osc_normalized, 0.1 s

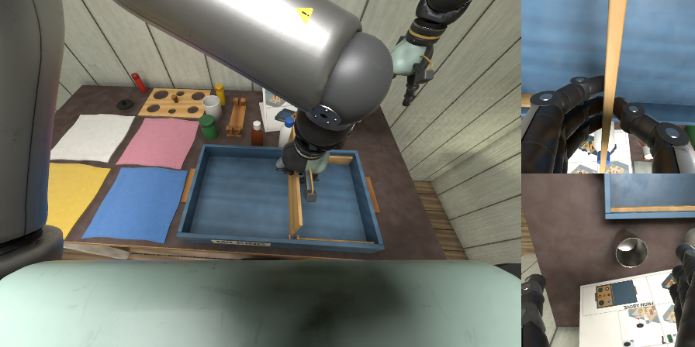R 559 -333 1042, 0 0 -100, 0 100 0, 126, tips 0 -75 145, 23 74 147, 0 74 147, -23 74 147. L 374 -91 971, 24 -1 -97, 6 100 1, 2, tips 0 11 144, 23 -8 146, 0 -8 146, -23 -9 146. Base. Head 0 58. Camera 123 -3 1367, 53 0 -85, 0 -100 0

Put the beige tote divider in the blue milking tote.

[0.000, 0.000, 0.000, 0.000, 0.000, 0.000, -1.00, 0.000, 0.000, 0.000, 0.000, 0.000, 0.000, 0.000, 0.000, 0.000, 0.000, 0.000, 0.000, 0.004, -0.002, -0.021, 0.000, 0.000, 0.000, 1.00, 0.000, 0.000, 0.000, 0.000, 0.000, 0.000, 0.000, 0.000, 0.000, 0.000, 0.000, 0.000, 0.000, 0.000, 0.000, 0.000, 0.000]
